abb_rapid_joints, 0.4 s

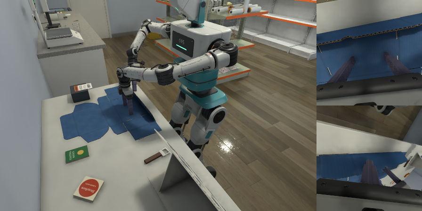R joints 57 85 -85 126 -85 37 -154, 363 -220 844, 23 57 -79, -13 82 55, 0. L joints 78 -10 -100 59 84 -78 69, 461 -102 795, 1 0 -100, 3 100 0, 100. Torso joints 358. Base. Camera 748 871 1522, -38 -72 -58, -88 47 -1
T_ROB_R: MoveAbsJ [57.0,84.9,-84.7,125.7,-84.9,36.8,-154.4], vmax, fine, tool0;
T_ROB_R: g_MoveTo 0.0;
T_ROB_L: MoveAbsJ [78.5,-10.0,-99.6,59.0,83.7,-77.7,69.3], vmax, fine, tool0;
T_ROB_L: g_MoveTo 99.9;
Set_torso [357.5];
Set_base [0.0,0.0,0.0];

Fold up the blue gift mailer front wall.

T_ROB_R: MoveAbsJ [56.5,87.0,-84.7,128.2,-85.7,36.4,-153.5], vmax, fine, tool0;
T_ROB_L: MoveAbsJ [77.6,-10.2,-100.1,58.5,83.6,-77.2,68.7], vmax, fine, tool0;
T_ROB_L: g_MoveTo 100.0;
Set_base [-0.1,0.0,0.0];
